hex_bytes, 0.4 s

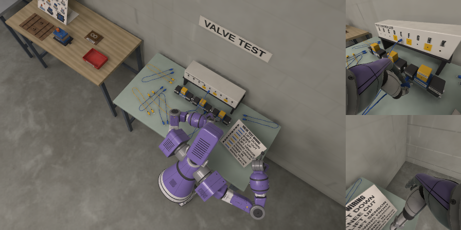R 649 1814 456, -9 84 53, 85 34 -41, 71, tips 16 -12 123, 15 105 124, 6 44 75, -10 40 66. L 395 2031 865, 46 89 3, 33 -14 -93, 2, tips 16 -36 123, 17 -59 124, 6 -45 62, -10 -43 55. Base. Camera 2198, 2 91 41, 100 -2 0

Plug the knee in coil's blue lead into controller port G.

800800800800800800422800800800800800800800800800800800800A6D4397A991E8E2331FFF8187B67D98118457DD800800800800800800800800800
